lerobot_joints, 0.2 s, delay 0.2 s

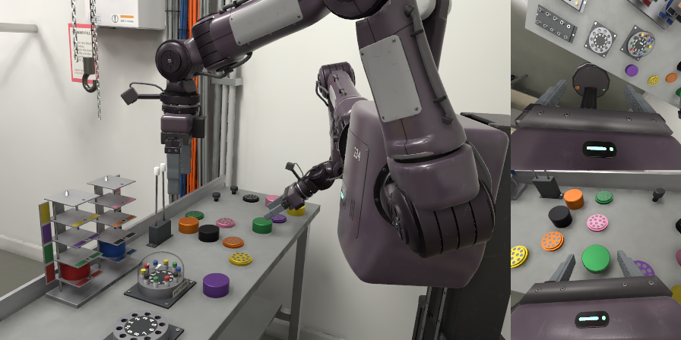R joints -11 112 -92 99 62 1 -73, 245 -630 872, 76 -11 -64, -14 -99 0, 80. L joints 159 -4 -136 95 -28 65 -163, 443 -31 1171, 0 0 -100, 0 -100 0, 110. Torso joints 728. Base. Camera 312 738 1424, -1 -96 -29, -100 -1 6
{"right_j1.pos": -11.0, "right_j2.pos": 112.4, "right_j3.pos": -91.5, "right_j4.pos": 98.9, "right_j5.pos": 61.7, "right_j6.pos": 0.6, "right_j7.pos": -73.2, "right_grip.pos": 73, "left_j1.pos": 159.3, "left_j2.pos": -4.0, "left_j3.pos": -136.2, "left_j4.pos": 94.8, "left_j5.pos": -27.6, "left_j6.pos": 64.9, "left_j7.pos": -162.5, "left_grip.pos": 100, "t1.pos": 727.6, "forward.pos": 0.0, "left.pos": 0.0, "turn_left.pos": 0.0}

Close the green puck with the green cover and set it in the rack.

{"right_j1.pos": -9.9, "right_j2.pos": 103.3, "right_j3.pos": -87.9, "right_j4.pos": 91.7, "right_j5.pos": 57.1, "right_j6.pos": -0.5, "right_j7.pos": -74.9, "right_grip.pos": 73, "left_j1.pos": 159.4, "left_j2.pos": -4.0, "left_j3.pos": -136.2, "left_j4.pos": 94.8, "left_j5.pos": -27.6, "left_j6.pos": 64.8, "left_j7.pos": -162.5, "left_grip.pos": 100, "t1.pos": 727.6, "forward.pos": -0.1, "left.pos": -0.1, "turn_left.pos": 0.0}
